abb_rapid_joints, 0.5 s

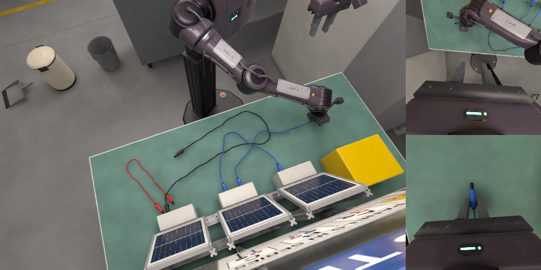R joints 64 -3 -86 34 -53 -8 56, 602 66 31, 16 30 -94, 89 -46 0, 18. L joints 149 21 -113 106 -71 47 145, 423 51 482, 8 -5 -100, -48 -88 1, 36. Torso joints 881. Base. Camera 577 -641 1092, -29 25 -92, 74 67 -6
T_ROB_R: MoveAbsJ [64.0,-3.3,-85.6,34.1,-53.0,-8.3,56.1], vmax, fine, tool0;
T_ROB_R: g_MoveTo 18.1;
T_ROB_L: MoveAbsJ [148.5,21.3,-113.0,105.9,-71.1,47.3,145.3], vmax, fine, tool0;
T_ROB_L: g_MoveTo 36.1;
Set_torso [881.1];
Set_base [0.0,0.0,0.0];

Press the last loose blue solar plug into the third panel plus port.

T_ROB_R: MoveAbsJ [60.7,22.4,-77.2,73.1,-60.0,-23.3,77.1], vmax, fine, tool0;
T_ROB_R: g_MoveTo 0.0;
